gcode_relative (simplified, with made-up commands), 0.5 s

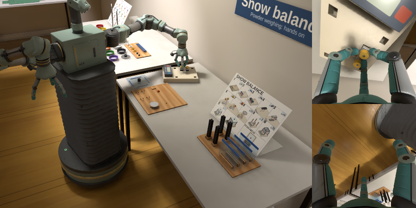R 339 -328 305, 0 0 -100, 0 100 0, 142, tips 0 -82 147, 71 41 147, -71 41 147. L 221 718 71, 8 2 -100, -94 -34 -8, 30, tips 0 23 147, 20 -12 146, -20 -11 146. Base. Camera 1520 -662 1029, -62 54 -58, 64 77 2

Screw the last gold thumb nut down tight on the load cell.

T2 G91 G1 X0.0 Y-0.1 Z-0.4 A-0.1 B-0.3 C2.2 S6.1
T2 M100 (thumb) 0.0 -7.1 -2.7
T2 M100 (index) -7.7 4.9 -2.8
T2 M100 (middle) 7.4 4.5 -3.5
